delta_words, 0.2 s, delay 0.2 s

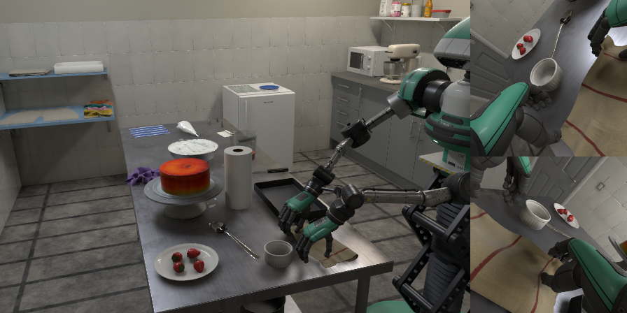R 201 736 1270, -16 98 -11, -82 -19 -54, 29, tips 15 38 124, 21 83 125, 5 82 126, -12 83 121, -27 85 109. L 238 713 1085, 7 100 0, 100 -7 -2, 50, tips 15 -14 124, 21 -79 125, 4 -79 125, -12 -80 122, -28 -82 109. Base. Camera 1594, 0 34 94, 100 1 0

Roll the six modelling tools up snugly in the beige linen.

R right 4 up 13 away 1 tipaway 2 tipright 2 open 2t500498500i500499500m500500500r500500500l500500500 L open 1t500500500i500500500m500500500r500500500l500500500 B500500500
